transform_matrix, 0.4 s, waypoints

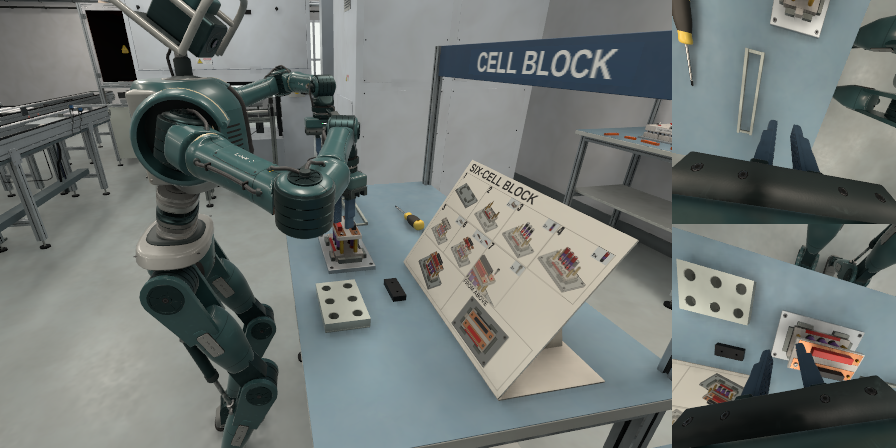R 365 -186 136, 0 0 -100, -47 88 0, 33. L 375 160 201, 0 0 -100, -100 0 0, 20. Base. Camera 208 -950 484, 16 89 -42, 98 -18 -1
right matrix: -0.884 -0.468 0.002 0.365 -0.468 0.884 -0.001 -0.186 -0.001 -0.002 -1.000 0.136; gripper: 0.033
left matrix: 0.001 -1.000 0.000 0.375 -1.000 -0.001 -0.001 0.160 0.001 0.000 -1.000 0.201; gripper: 0.020
base: 0.000 0.000 0.000

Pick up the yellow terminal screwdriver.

right matrix: -0.884 -0.468 -0.001 0.364 -0.468 0.884 -0.003 -0.280 0.003 -0.002 -1.000 0.162; gripper: 0.040
left matrix: 0.000 -1.000 -0.001 0.375 -1.000 0.000 -0.001 0.160 0.001 0.001 -1.000 0.201
